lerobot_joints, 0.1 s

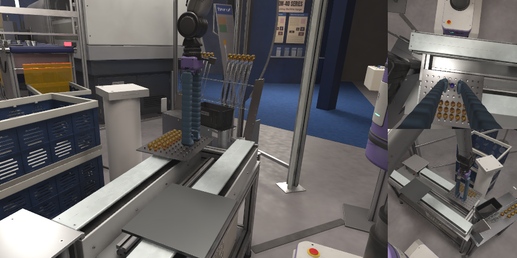R joints -1 60 101 0 20 1, 729 15 148, -1 0 -100, 0 100 0, 36. Torso joints 209. Camera 307 913 507, 40 -86 -31, -91 -42 2
{"j1.pos": -1.2, "j2.pos": 59.8, "j3.pos": 100.7, "j4.pos": 0.0, "j5.pos": 19.9, "j6.pos": 1.0, "grip.pos": 19, "t1.pos": 209.4}

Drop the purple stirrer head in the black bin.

{"j1.pos": -1.2, "j2.pos": 60.1, "j3.pos": 101.0, "j4.pos": 0.0, "j5.pos": 19.0, "j6.pos": 1.0, "grip.pos": 19, "t1.pos": 209.5}
